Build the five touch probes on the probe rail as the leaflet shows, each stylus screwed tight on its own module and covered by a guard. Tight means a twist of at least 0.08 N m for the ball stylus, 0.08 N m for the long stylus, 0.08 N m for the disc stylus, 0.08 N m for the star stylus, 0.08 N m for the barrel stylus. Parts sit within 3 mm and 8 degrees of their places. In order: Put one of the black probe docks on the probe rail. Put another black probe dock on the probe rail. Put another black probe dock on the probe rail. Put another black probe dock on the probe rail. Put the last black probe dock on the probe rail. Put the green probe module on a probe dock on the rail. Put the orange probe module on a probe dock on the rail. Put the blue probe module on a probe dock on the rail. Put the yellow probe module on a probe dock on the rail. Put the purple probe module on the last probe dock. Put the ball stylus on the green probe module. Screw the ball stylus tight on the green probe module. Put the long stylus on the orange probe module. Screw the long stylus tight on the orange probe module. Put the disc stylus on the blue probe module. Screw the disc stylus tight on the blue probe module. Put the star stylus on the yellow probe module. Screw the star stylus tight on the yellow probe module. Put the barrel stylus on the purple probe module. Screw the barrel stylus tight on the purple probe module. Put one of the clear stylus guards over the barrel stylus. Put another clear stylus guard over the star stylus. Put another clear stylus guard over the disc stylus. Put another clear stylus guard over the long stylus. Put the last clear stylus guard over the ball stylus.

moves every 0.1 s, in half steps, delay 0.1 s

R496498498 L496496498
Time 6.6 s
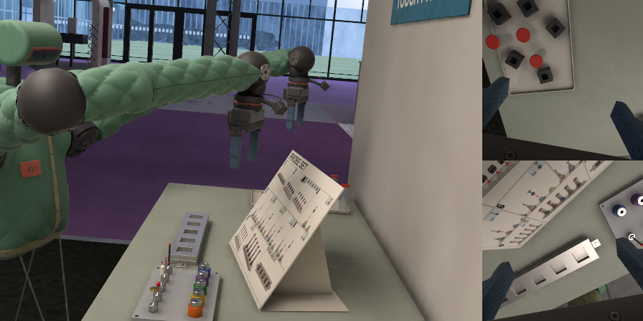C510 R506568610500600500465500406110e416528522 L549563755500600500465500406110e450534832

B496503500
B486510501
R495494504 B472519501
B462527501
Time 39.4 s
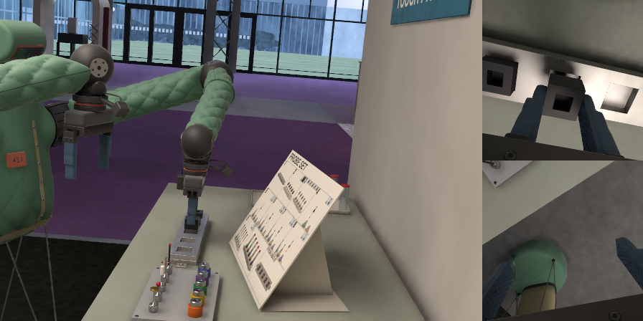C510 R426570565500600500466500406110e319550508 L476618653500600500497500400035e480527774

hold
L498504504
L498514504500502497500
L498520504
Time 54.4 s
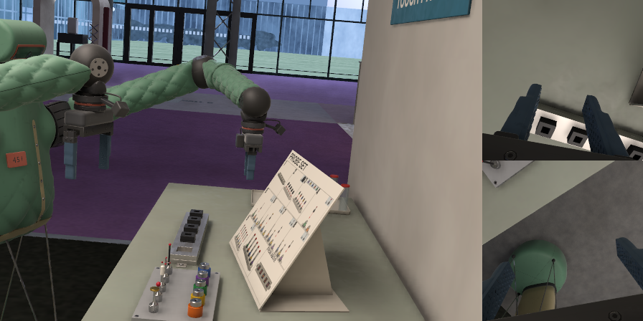C510 R426570565500600500466500406110e319550507 L514593695500600500512500401046e466526813

L558490595500490500500e486520540
L560492598500490500500e486522537
L559494596502490499500e488522533
L557496598502490499500e490522529
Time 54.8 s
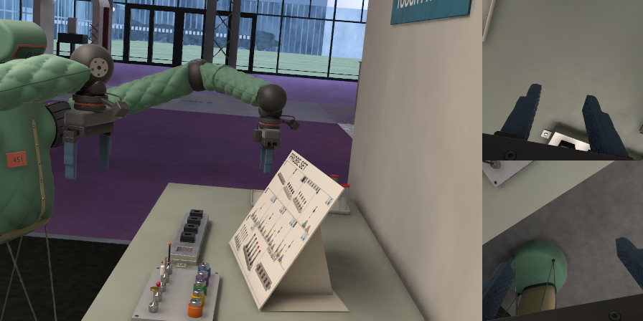C510 R426570565500600500466500406110e319550507 L527592715499600499519499402046e461530824

L560498598502490499500e490520526
L559500596500490500500e492520522
L559500596500490500500e494518518
L556504596502490499500e497518512
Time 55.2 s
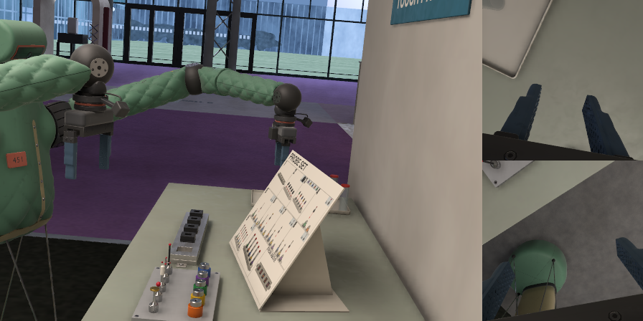C510 R426570565500600500466500406110e319550507 L540592735499600499526500403046e458534832

L557506598502490499500e499520511
L559508596502490499500e502518506
L559508596500490500500e504516502
L556512593500492500500e506514498
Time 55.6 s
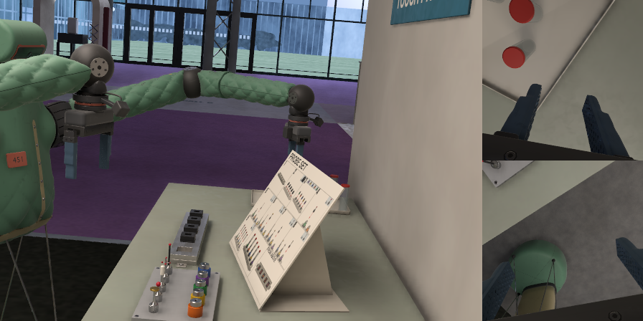C510 R426570565500600500466500406110e319550507 L553593755499600500533500406046e455538837

L555516592502494499500
L555522592502494499500
L555528592502494499500
L552536584502494499500e518518483
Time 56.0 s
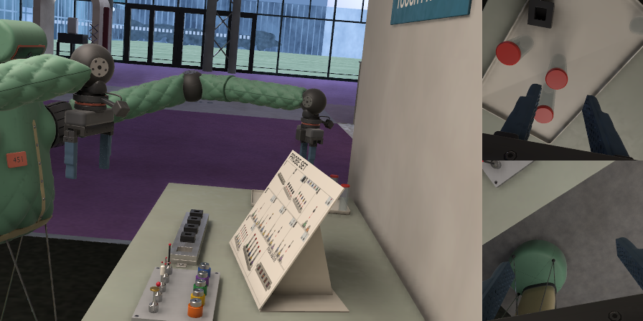C510 R426570565500600500466500406110e319550507 L565597774499600500538500407046e455542838

L544548575e521518481
L532554553500496497500
L515560529
L505552509
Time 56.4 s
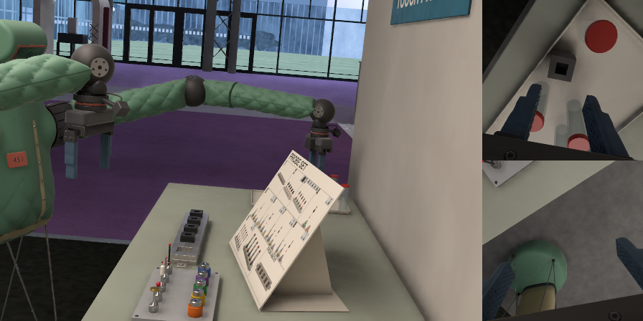C510 R426570565500600500466500406110e319550507 L575607790499600500541500409046e457546838

L498536501500498500500
L499518498
L496506498
hold
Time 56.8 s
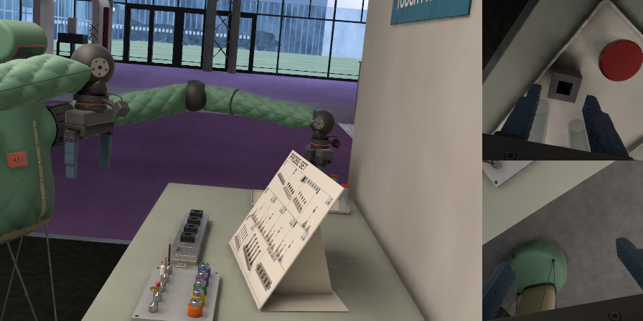C510 R426570565500600500466500406110e319550507 L576616791499600500542500409046e458550838

hold
hold
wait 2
L496494495
hold
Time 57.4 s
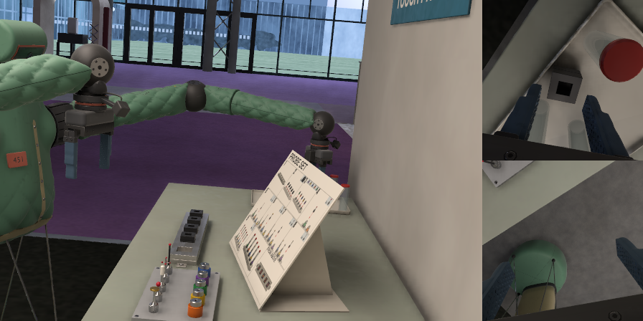C510 R426570565500600500466500406110e319550507 L576617791500600500542500409046e458550838

hold
hold
L497510500502500499500
L499526498e513506484
L499538498e515510483
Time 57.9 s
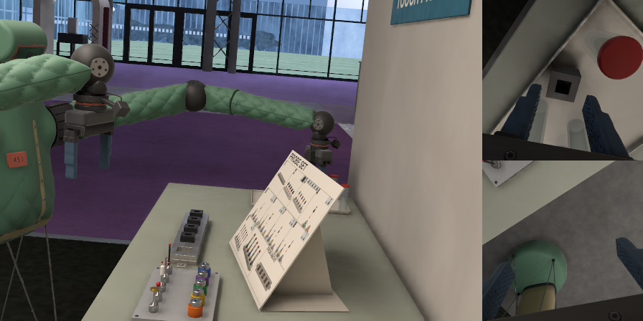C510 R426570565500600500466500406110e319550507 L576617791500600500542500409046e458550838

L500534500e515510483
L497526500e514514486
L497512500
hold
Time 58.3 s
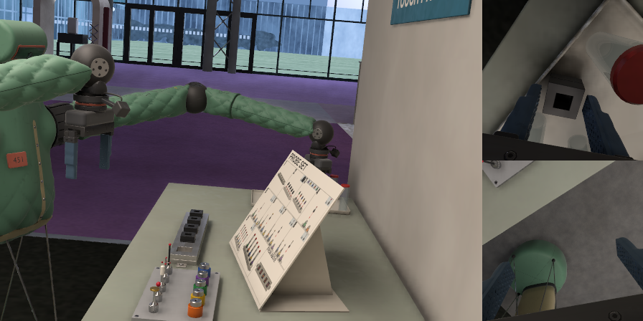C510 R426570565500600500466500406110e319550507 L576625791500600500542500409046e459552838

hold
L497496500500500500460
L497496500500500500460
L499496498500500500462
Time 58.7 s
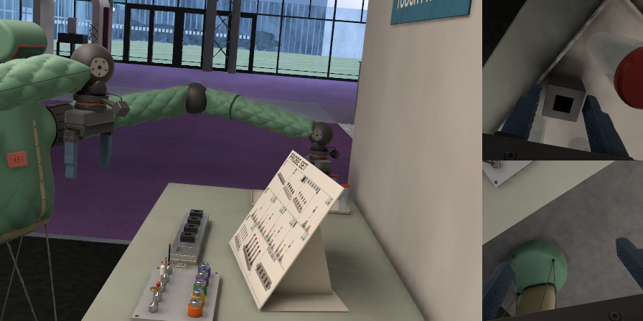C510 R426570565500600500466500406110e319550507 L576626791500600500542500409038e459552838

hold
hold
hold
L497482500
L497464500
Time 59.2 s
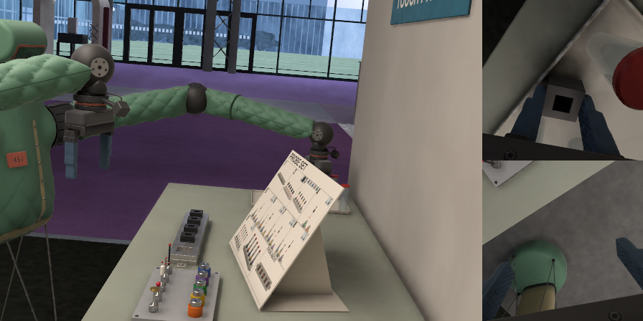C510 R426570565500600500466500406110e319550507 L576626791500600500542500409035e459552838

L497434500
L496412498e503470485
L495396497
L493402491
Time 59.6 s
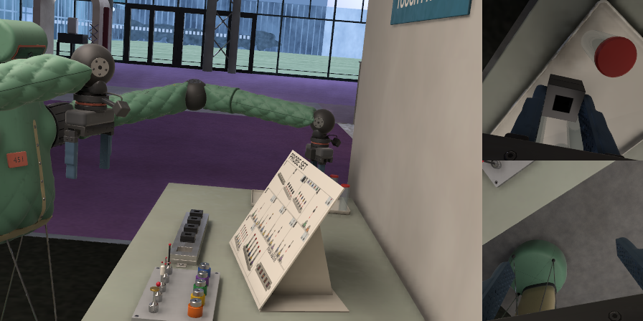C510 R426570565500600500466500406110e319550507 L576612791500600500542500409035e458549838

L481416469
L468434447502502499500e503470485
L453448422
L446460410500502500500
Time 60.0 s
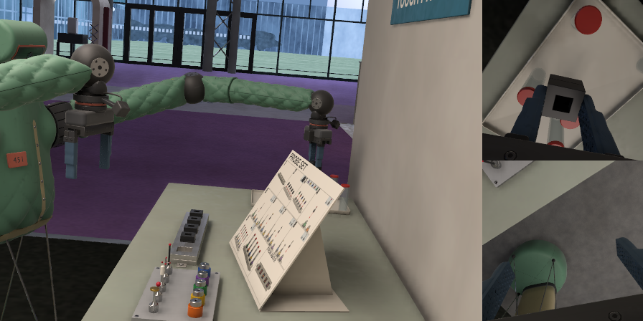C510 R426570565500600500466500406110e319550507 L572597783501600501541500409035e456542838

L443470400498504501500e511486481
L442478398498504501500e513482477
L442482401498506501500e514480473
L440486399500506500500e518484471
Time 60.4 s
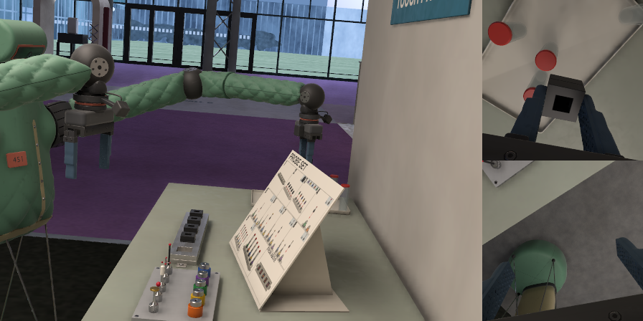C510 R426570565500600500466500406110e319550507 L560592763501600500539500408035e456538837

L440490399500506500500e521488468
L442494401498508501500e523486464
L440494399498510501500e524484460
L442496401498508501500e526484456
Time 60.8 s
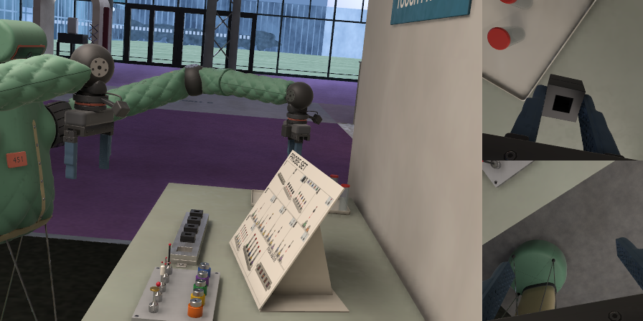C510 R426570565500600500466500406110e319550507 L548590742501600500534500406035e457535833

L442498401500508500500e528484452
L442500401500510500500e529486449
L440500399500510500500e530486445
L443502402498510501500e531486442
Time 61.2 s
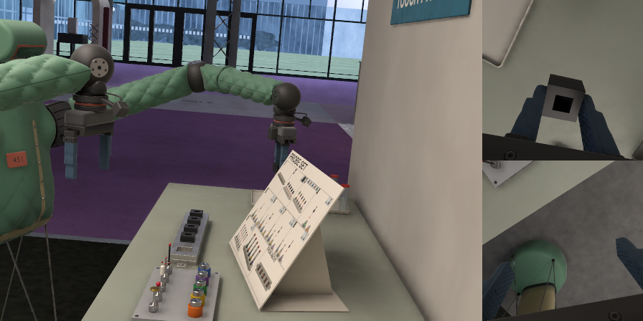C510 R426570565500600500466500406110e319550507 L536591722501600501528501404035e461531826

L443502402498510501500e531486439
L442504405498510501500e531490437
L440506402500510500500e532488428
L442506401500510500500e531486427
